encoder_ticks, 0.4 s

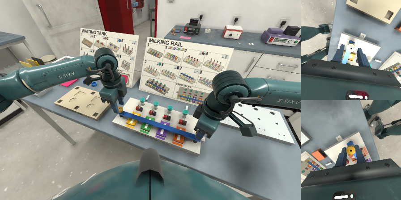R joints 85 55 -88 135 -94 91 -152, 317 -179 95, 0 0 -100, -79 61 0, 26. L joints 81 37 -82 104 -96 95 141, 444 135 97, -1 1 -100, 97 -26 -1, 40. Torso joints 403. Base. Head 0 45. Camera 110 0 473, 70 0 -71, 0 -100 0
3012,2671,1050,3580,984,3080,316,26,2975,2469,1118,3233,961,3131,3655,40,403,0,0,2048,2047,2564

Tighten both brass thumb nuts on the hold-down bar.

3004,2669,1045,3577,972,3074,316,16,2975,2469,1118,3233,961,3131,3655,40,403,0,0,2048,2047,2564
